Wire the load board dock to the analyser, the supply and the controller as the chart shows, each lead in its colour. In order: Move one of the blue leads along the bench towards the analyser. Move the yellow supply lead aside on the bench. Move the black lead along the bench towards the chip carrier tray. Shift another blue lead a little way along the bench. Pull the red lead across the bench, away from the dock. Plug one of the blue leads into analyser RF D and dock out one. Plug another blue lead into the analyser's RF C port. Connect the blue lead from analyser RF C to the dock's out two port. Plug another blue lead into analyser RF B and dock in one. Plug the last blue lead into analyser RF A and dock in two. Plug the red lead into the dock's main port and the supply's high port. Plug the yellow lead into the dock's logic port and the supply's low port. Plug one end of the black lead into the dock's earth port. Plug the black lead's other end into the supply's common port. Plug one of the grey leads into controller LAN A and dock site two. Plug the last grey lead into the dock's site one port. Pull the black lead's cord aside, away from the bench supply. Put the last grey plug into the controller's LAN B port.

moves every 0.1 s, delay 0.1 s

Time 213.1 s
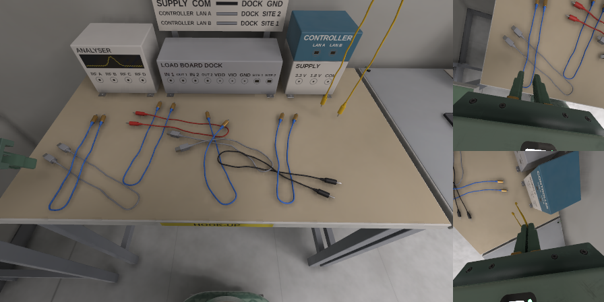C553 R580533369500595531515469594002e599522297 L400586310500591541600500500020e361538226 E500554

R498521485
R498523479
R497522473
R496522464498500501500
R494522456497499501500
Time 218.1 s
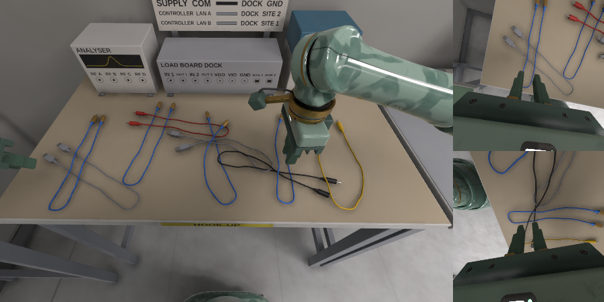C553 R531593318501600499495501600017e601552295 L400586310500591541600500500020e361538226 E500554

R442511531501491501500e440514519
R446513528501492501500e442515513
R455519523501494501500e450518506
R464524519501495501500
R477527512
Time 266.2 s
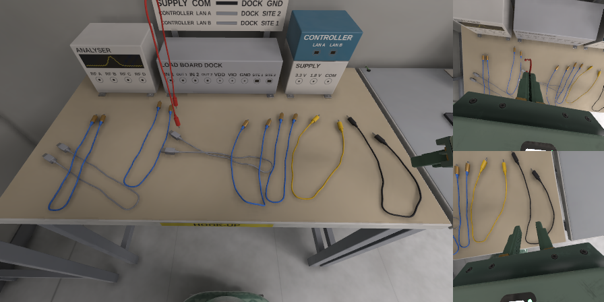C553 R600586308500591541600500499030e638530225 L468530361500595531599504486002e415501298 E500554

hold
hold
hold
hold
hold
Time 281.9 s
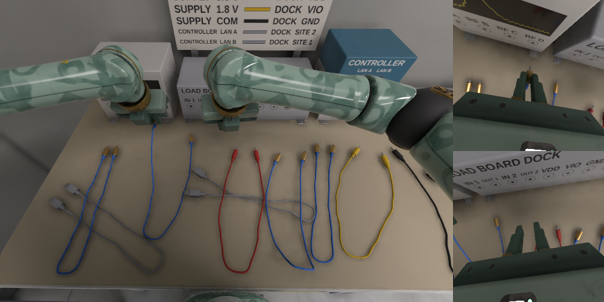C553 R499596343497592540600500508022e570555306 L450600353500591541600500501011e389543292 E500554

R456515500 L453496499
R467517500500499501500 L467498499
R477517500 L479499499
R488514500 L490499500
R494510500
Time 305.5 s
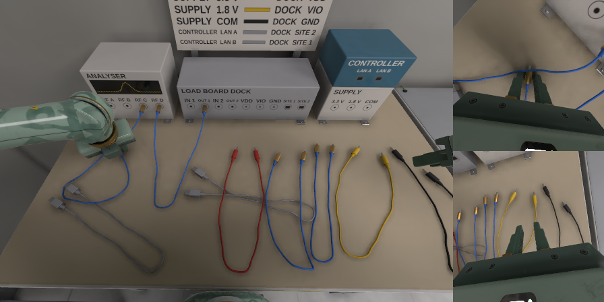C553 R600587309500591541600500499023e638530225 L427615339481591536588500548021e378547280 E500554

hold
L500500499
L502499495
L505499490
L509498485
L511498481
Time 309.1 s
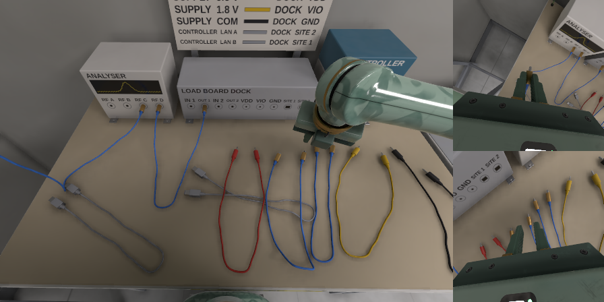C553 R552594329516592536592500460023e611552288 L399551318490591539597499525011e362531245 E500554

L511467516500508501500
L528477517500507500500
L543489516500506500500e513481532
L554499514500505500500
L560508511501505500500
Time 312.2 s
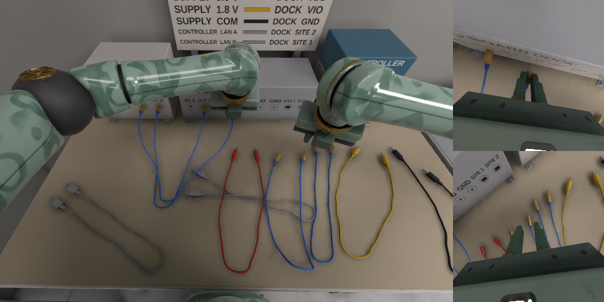C553 R552594329516592536592500460023e611552287 L506603361500591540600500500011e439548309 E500554

L500498509
L500499510
L500499510501500500500
L499499510
L499499510
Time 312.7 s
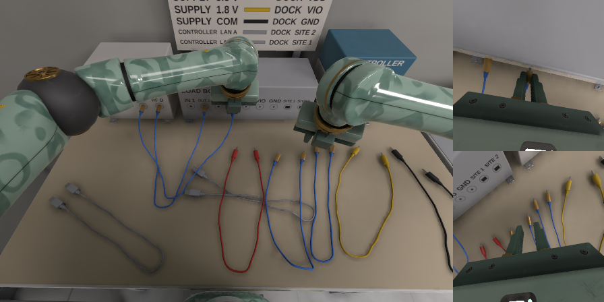C553 R552594329516592536592500460023e612552288 L506603365500592540600500499011e442549309 E500554

L499499509502500500500
hold
L499499502
L499499499
L499499498
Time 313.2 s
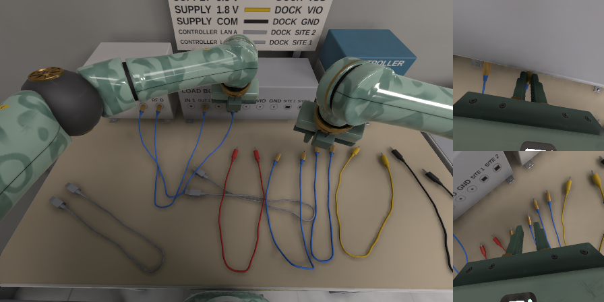C553 R552594329516592536592500460023e612552288 L506603366500591540600500499011e442549309 E500554

hold
hold
L499499498500500500512
hold
hold
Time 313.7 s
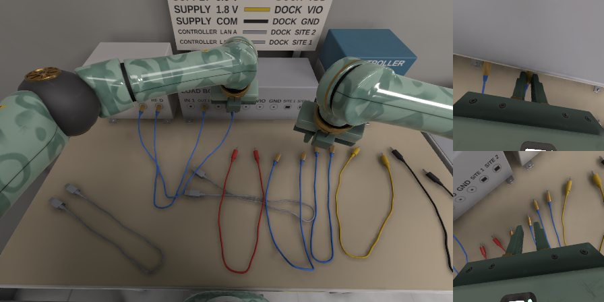C553 R552594329516592536592500460023e611552287 L506603366501591542600500499023e441549309 E500554

L500500500
R501500499 L500499500
R506500499 L500495498
R515499499 L501490495
R528499499 L504484488500502500500
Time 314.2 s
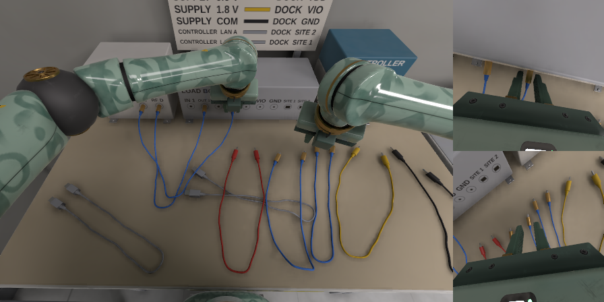C553 R553594329516592536592500460023e612552286 L506602365501591542600500499023e441548309 E500554

R540500500 L509481481500505500500
R545500499 L518485471499509500500
R544500499 L527491462499514500500
R534500499 L536499455499518501500
R522500499 L541505451499521501500
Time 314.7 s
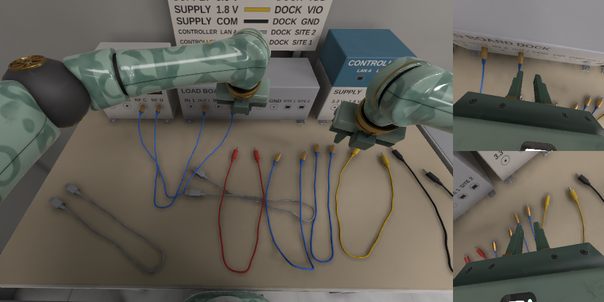C553 R573594329516592536592500460023e625551272 L513595354506591541599500486023e440545310 E500554

R510499500 L539512453498520500500
L535517458498517500500
L527520468499512500500
R500499499 L519521478500507500500
L510518486500504499500
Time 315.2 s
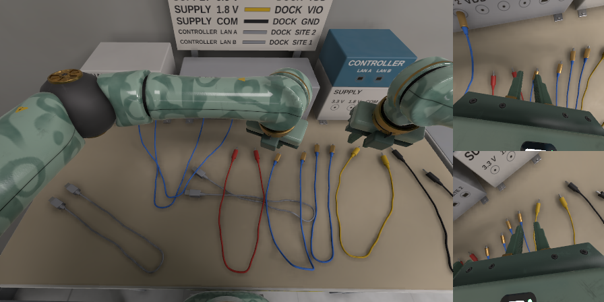C553 R579594329516592536592500460023e628550267 L530600332517592536590500457023e449550308 E500554

L504512493
L501506497
hold
hold
hold
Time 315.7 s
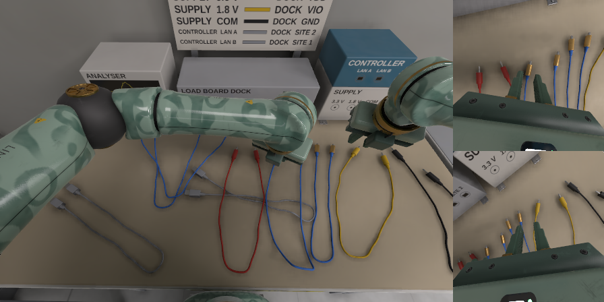C553 R579594328516592536592500460023e628550267 L534607327519592535588500453023e451554307 E500554

hold
hold
hold
R499500499
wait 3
L501504502
L502509504
L503514505
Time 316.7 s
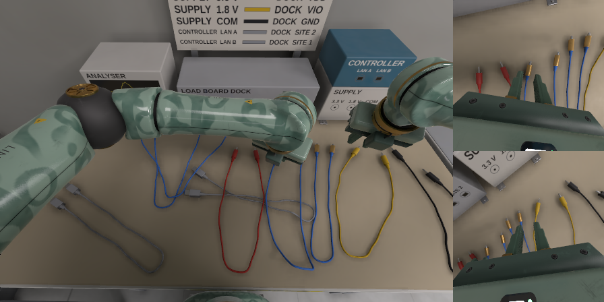C553 R578594328516592536592500460023e628550267 L535608328519592535588500453023e451554307 E500554

L503516506
L502513505
L501509503
L501504502
hold
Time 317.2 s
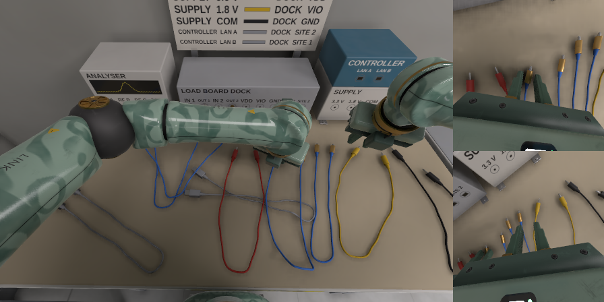C553 R578594328516592536592500460023e628550267 L536614330519592535588500453023e453558305 E500554

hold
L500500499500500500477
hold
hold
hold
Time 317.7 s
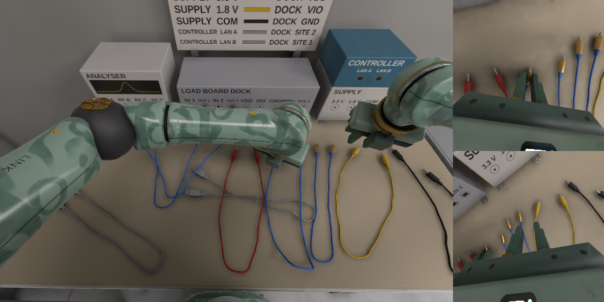C553 R578594328516592536592500460023e628550267 L536615331519592535588500453011e453559305 E500554

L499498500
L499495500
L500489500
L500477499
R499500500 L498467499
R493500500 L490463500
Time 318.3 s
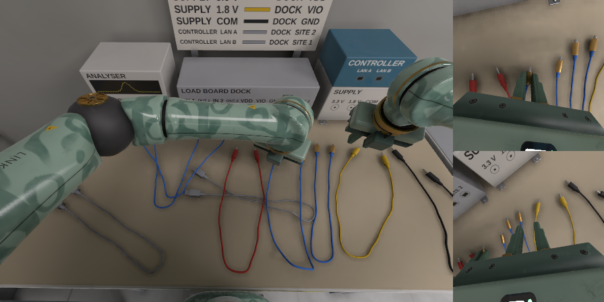C553 R578594328516592536592500460023e628550267 L536612331519592535588500453011e453556306 E500554

R485502499 L480465500
R473504500 L465475500
R463507500501501500500 L453488499
R457512500 L449499499
R457517500 L452504499
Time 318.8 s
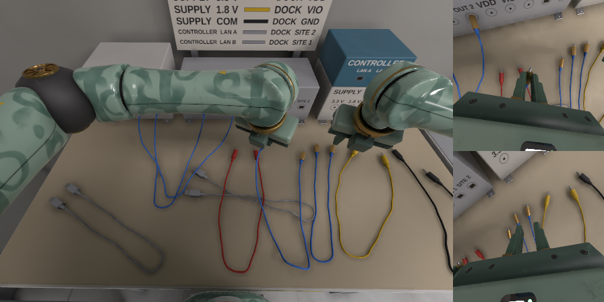C553 R570596329516592536592500460023e622553275 L525596331519591536588500453011e439547309 E500554

R467519499 L464505499
R478519499 L477504499
R488516499 L488502499
R494511499
R497505499
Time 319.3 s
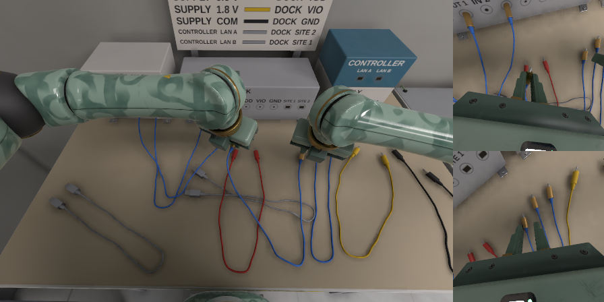C553 R553606329516592537591500459023e612559285 L506598331519591536588500453011e423548307 E500554

R499501500
hold
hold
R500504501
R499509504
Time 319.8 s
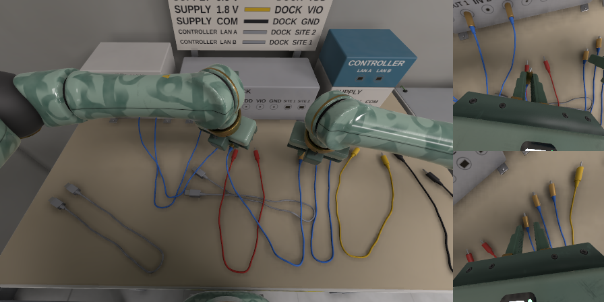C553 R552607329516592537591500459023e611560285 L506598331519592535588500453011e423548307 E500554

R499514506500499499500
R499517507
R500514506
R501510504
R501504502
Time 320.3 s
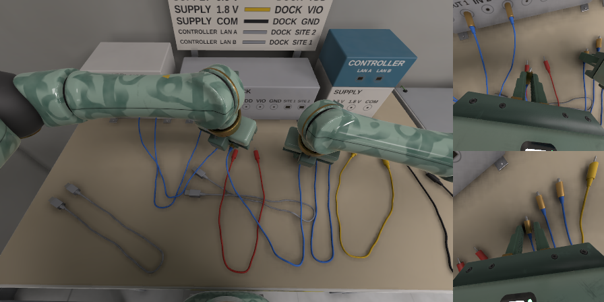C553 R552615332517592537592499460023e609564284 L506598331519592535588500453011e423548307 E500554

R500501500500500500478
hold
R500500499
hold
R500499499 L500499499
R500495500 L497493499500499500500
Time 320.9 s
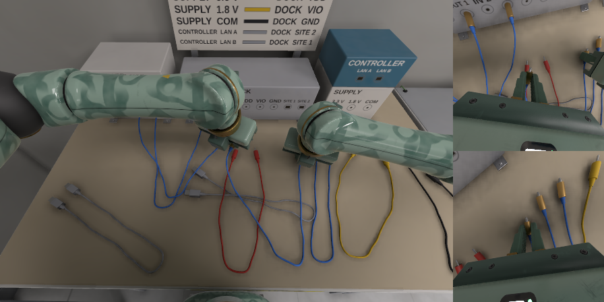C553 R552615333517592537592499460012e609565284 L506598331519592535588500453011e423548307 E500554

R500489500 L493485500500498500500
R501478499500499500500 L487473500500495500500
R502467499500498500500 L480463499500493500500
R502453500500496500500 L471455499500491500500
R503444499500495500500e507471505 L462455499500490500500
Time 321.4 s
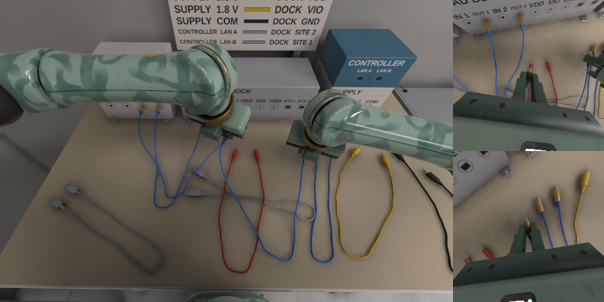C553 R553609332516591537592500461012e611560285 L502590331518591537590500457011e418540307 E500554

R506438499500493500500 L453460499500489501500
R507437498500491500500 L446466499499489501500
R503441497500490500500 L440474498499490500500
R495450495499489500500 L436482497499491500500
R481463495499490499500 L434489496500492501500e452501463
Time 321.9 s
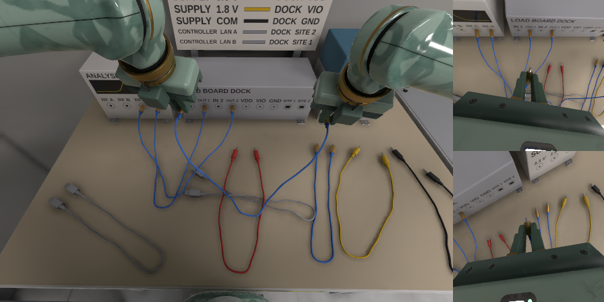C553 R555576331510591540597501475012e615543286 L476568331510591540597500475011e398526298 E500554

R466476495500492499500 L434494495500492501500e454507459
R450488495500493500500e464487529 L433498494499493501500
R439495494500494500500e453490533 L432500494499494500500
R435499494500495500500e448489531 L432500494499494500500
R434499494500495501500e443491527 L432500494500494501500
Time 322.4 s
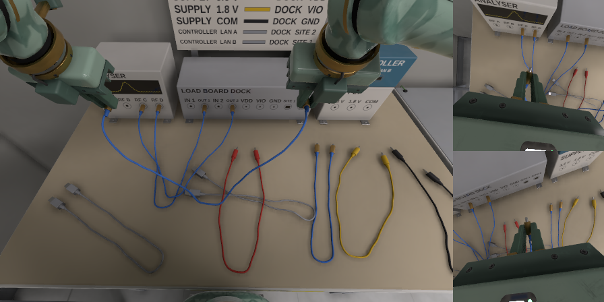C553 R539565329505592540599500488012e601533297 L445565329506591540599500487011e374529275 E500554

R434500494500495501500e441493522 L436501495500494501500
R436502496501495501500e441498517 L443505498500495501500
R442507502501496501500e446505511 L460511507500496501500
R449515509500497501500e452518507 L479518516500496500500
R458525520 L501526528
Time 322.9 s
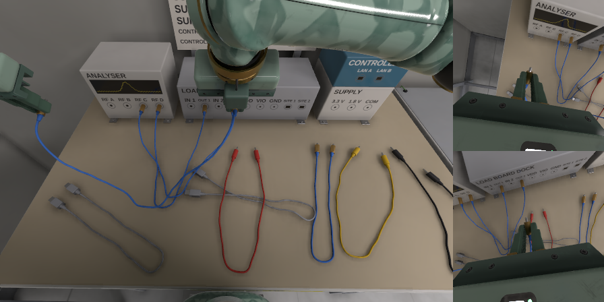C553 R502567328502592540600499497012e571530308 L411568329501591541600500497011e364533254 E500554

R467535529501498501500 L517534536
R473541536 L527538542501500501500
R477544539 L531540543
R480541536 L530539541
R484535530 L526538537
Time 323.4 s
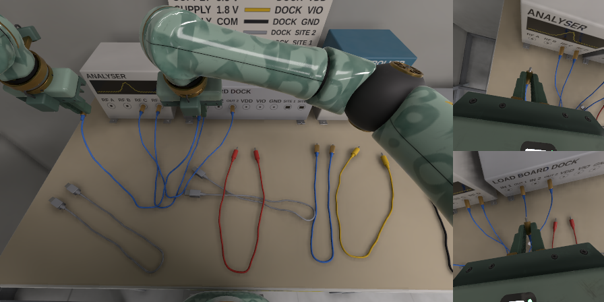C553 R485582341501592540600499499012e552548308 L417583346500592540600500499011e371539270 E500554

R489525522 L520534530
R494516514 L515529522
R498508507 L509520513
L504513506
L502506502
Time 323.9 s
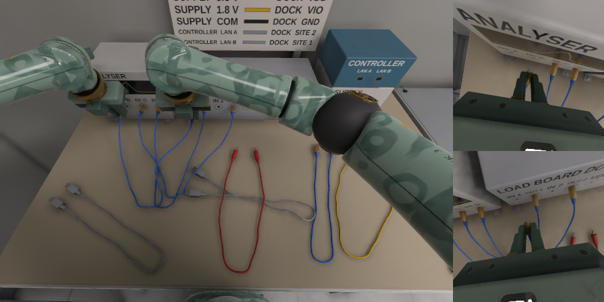C553 R479597354501591540600499500012e544556305 L427602362500591540600500500011e381547283 E500554

hold
L501499500
hold
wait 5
L500502496
L500505492
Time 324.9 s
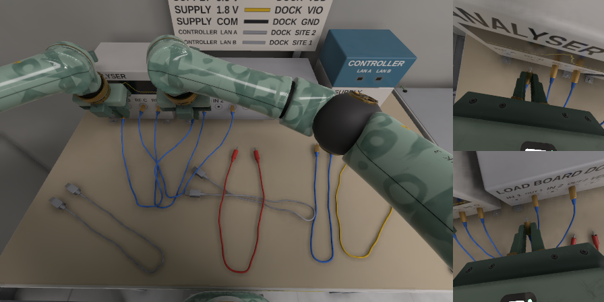C553 R479597354501591541600500500012e545556305 L428603363500591541600500499011e382548284 E500554

L499509486
L499512482
L499514482
L499515486
L500513492
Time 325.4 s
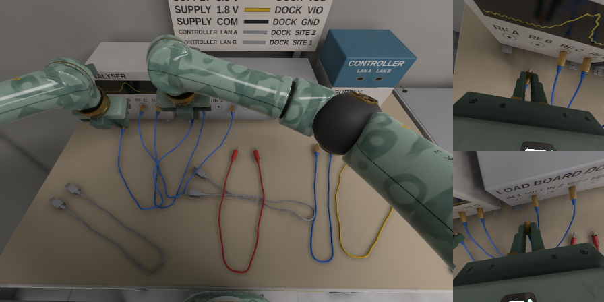C553 R479597354501591541600500500012e545556305 L427609356500591541600500499011e378549280 E500554

R501499500 L500511497
L500507499
L500505500500500500511
hold
hold
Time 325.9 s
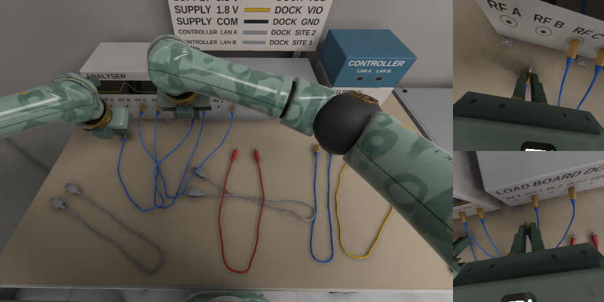C553 R479597354501591541600500499012e545556305 L427614354500591541600500499014e378552279 E500554

hold
L501499499
L501500499
L500502499
L500503500
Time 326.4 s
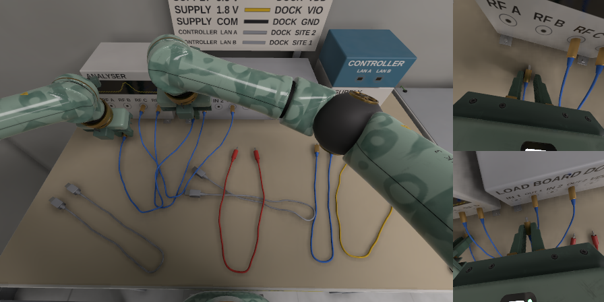C553 R479597354501591541600500499012e545556305 L427614354500591541600500499022e378552279 E500554

L500502500
hold
L500500499
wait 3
L500500500
L500500501
L499500501500499500500
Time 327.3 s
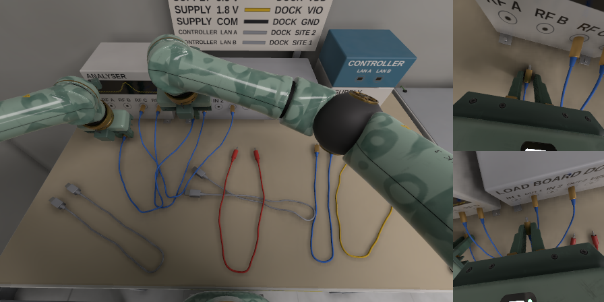C553 R479597354501591541600500499012e545556305 L427616354500591541600500499022e378552279 E500554

hold
hold
hold
L500500500500500500478
hold
hold
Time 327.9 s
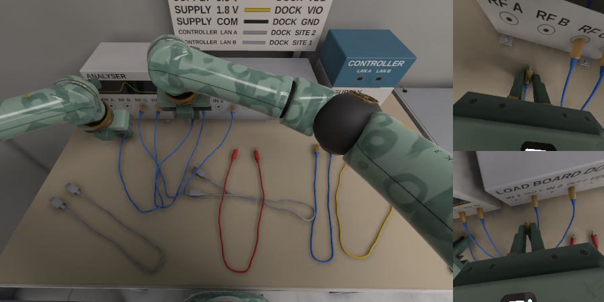C553 R479597354501591541600500499012e545556305 L427616355500591541600500500011e378552279 E500554

L500500500
L500498500
L500493500
L501486502
R500499499 L501479506
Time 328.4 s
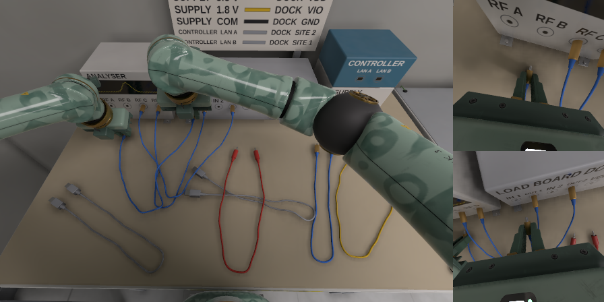C553 R479597354501591541600500499012e545556305 L427614355500591541600500500011e378552279 E500554

L502478511
L502480516500501500500e507490512
L502485517
L501490514
L501495508
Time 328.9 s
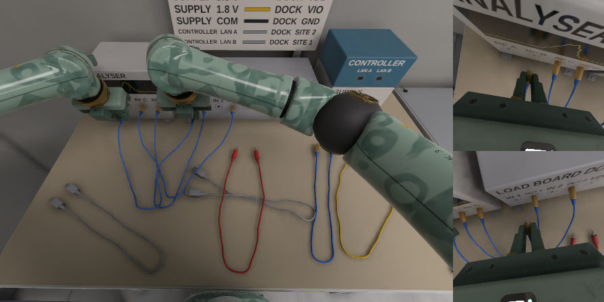C553 R479596354501591541600499499012e545556305 L428605361500591540600500499011e381547283 E500554

hold
hold
hold
hold
hold
L500498502500501501500
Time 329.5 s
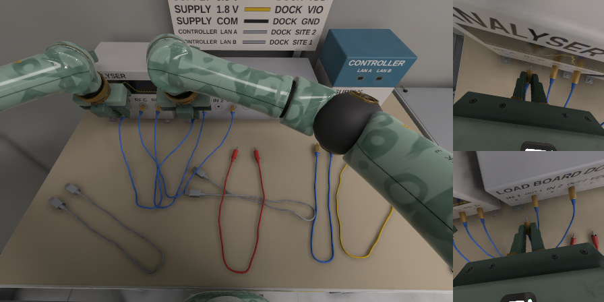C553 R479596354501591541600500499012e545556305 L428604363501591541600500499011e382547284 E500554

L500498504
L501498507
L501498509501500500500
L500498510
L500499509
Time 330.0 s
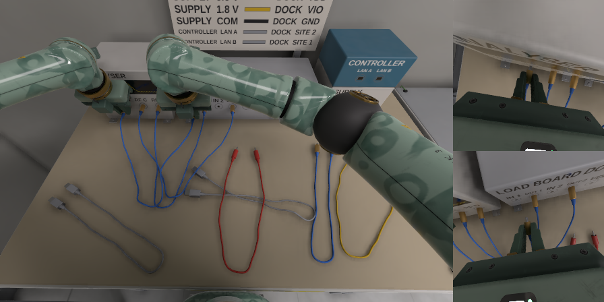C553 R479596354501591541600500499012e545556305 L428603366500591541600501499011e383547286 E500554

L500499510
L500499510
L499499509
hold
L500499502
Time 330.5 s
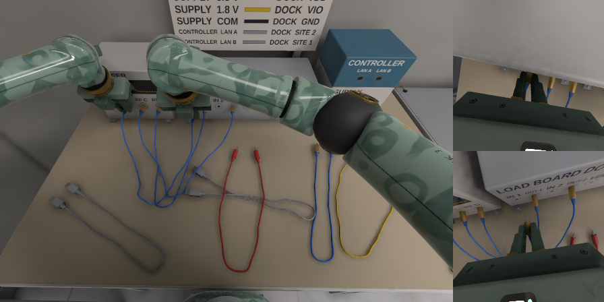C553 R479596354501591541600500500012e545556306 L428603369500592540600500498011e385547288 E500554

L500499499502500500500
hold
L500499499
hold
hold
L500499499500500500511
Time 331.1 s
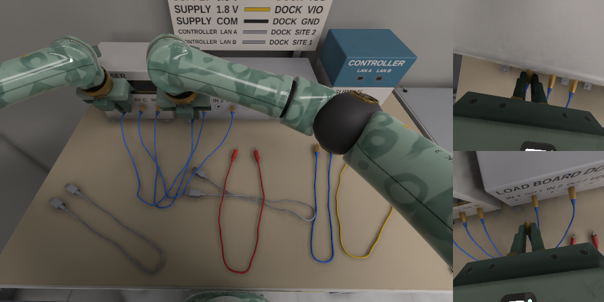C553 R479596354501591541600500499012e545556305 L428603368500591541600500498011e384548287 E500554

hold
hold
hold
R499501501 L500497499
R497504505 L501494497
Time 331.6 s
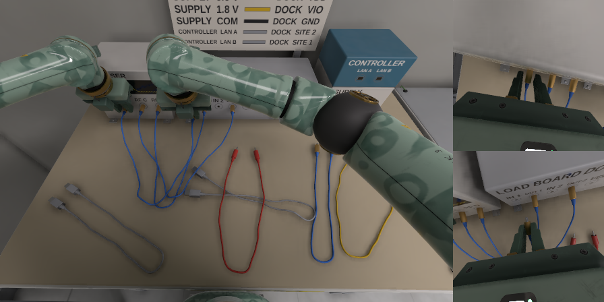C553 R479596354501591541600500500012e545556305 L428603368500591541600500498022e384547287 E500554

R495509510 L500488493
R492513515500500501500 L498483488
R492514515 L494480479
R493511512 L488479469
R496506507 L483482459
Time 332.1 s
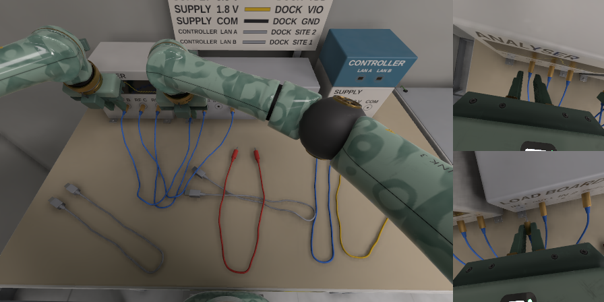C553 R476602360500592540600500499012e539556303 L426595361500591541600501498022e380544283 E500554

L478486451
L475490446
L473492444499499499500
R500500499 L473493443
L473493442
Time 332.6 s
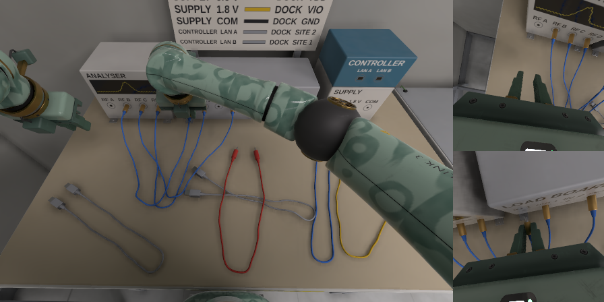C553 R475603362500591540600500499012e537557303 L413589335500591542600500499022e366540260 E500554

L475494446
L479495454
L484496465
L488497476
L493499486
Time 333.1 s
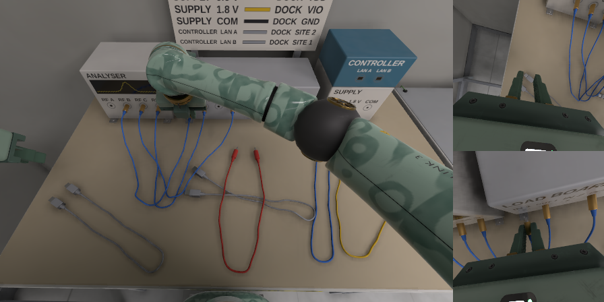C553 R475603362500591540600500499012e537557303 L402586312500591542600500499022e361534231 E500554

L497500494
hold
hold
hold
hold
R500499502499500500500
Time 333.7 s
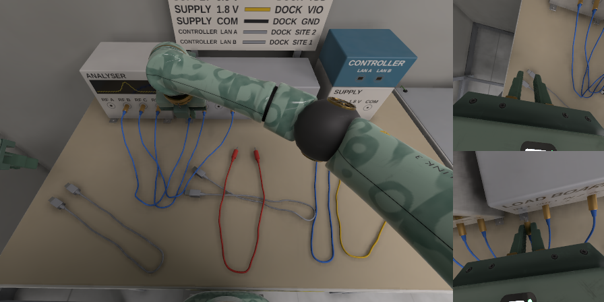C553 R475603362500591540600500499012e537557303 L400587310500591541600500499022e361533226 E500554

R500499505
R499499508498500500500
R499499511
R500499511499500500500
R501499510
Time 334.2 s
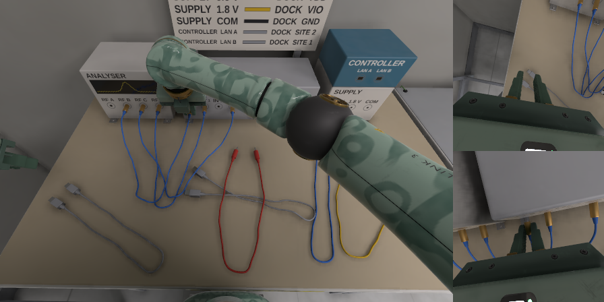C553 R475603366500593538600500499012e533555302 L400587310500591541600500499022e361533226 E500554

R500499510
R500499510
L500500501
hold
R500499502
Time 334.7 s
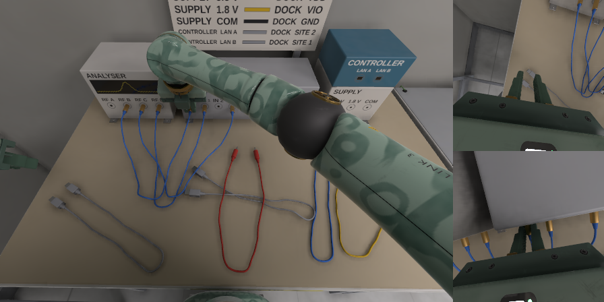C553 R475603368500593536600500499012e529552301 L400586310500591541600500499022e361534226 E500554

R500499499
R500499498
hold
hold
hold
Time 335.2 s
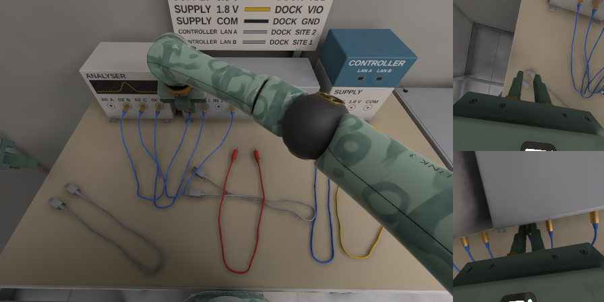C553 R475603368500593538600500499012e531553301 L400586310500591541600500499022e361533226 E500554

R500499498500500500511
hold
hold
hold
R501499500 L502500500
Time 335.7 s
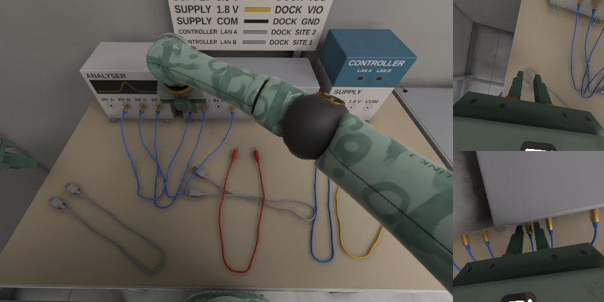C553 R475603367500593538600500499023e531554302 L400586310500591541600500499022e361533226 E500554

R500495498 L507500502
R501490496 L516500505500501500500
R505485493 L531502510500502500500
R512482490500501500500 L544504515499502500500
R524482487500503500500 L557504517499503500500
